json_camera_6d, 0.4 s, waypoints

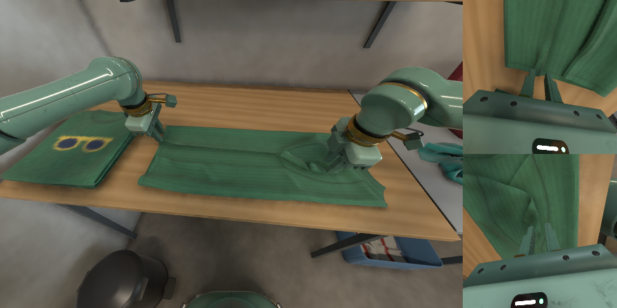R 268 27 423, 1 55 84, -8 84 -54, 20. L -235 -64 513, 2 46 89, -8 89 -46, 20. Base. Head 0 50. Camera 416, 0 -64 -77
{"right": {"position": [0.268, 0.027, 0.423], "rotation": [0.997, 0.063, -0.052, -0.082, 0.836, -0.543], "gripper": 0.020}, "left": {"position": [-0.235, -0.064, 0.513], "rotation": [0.997, 0.064, -0.052, -0.080, 0.886, -0.457], "gripper": 0.020}, "base": [0.000, 0.000, 0.000], "head": [0.000, 0.873]}

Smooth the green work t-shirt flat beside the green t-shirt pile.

{"right": {"position": [0.254, -0.032, 0.466], "rotation": [0.997, 0.065, -0.052, -0.081, 0.635, -0.768], "gripper": 0.021}, "left": {"position": [-0.213, -0.107, 0.542], "rotation": [0.996, 0.066, -0.055, -0.085, 0.667, -0.740], "gripper": 0.020}, "base": [0.000, 0.000, 0.000], "head": [0.000, 0.873]}
